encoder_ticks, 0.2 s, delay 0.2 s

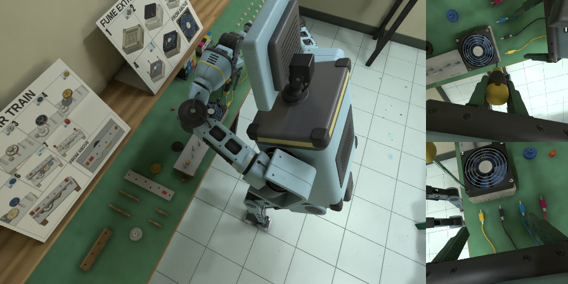R joints 98 64 -71 116 102 -71 -42, 450 -214 905, 0 50 -86, 100 1 1, 110. L joints 129 -6 -79 87 100 -101 64, 393 -115 1036, 0 0 -100, -51 -86 0, 32. Torso joints 386. Base. Camera 119 595 1892, 21 -43 -88, -90 -43 0
3166,2774,1237,3373,3205,1242,1569,110,3516,1979,1152,3037,3185,903,2782,32,386,0,0,2048

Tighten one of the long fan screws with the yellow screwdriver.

3166,2774,1237,3372,3205,1242,1568,110,3509,1982,1154,3042,3180,906,2741,0,386,0,0,2048
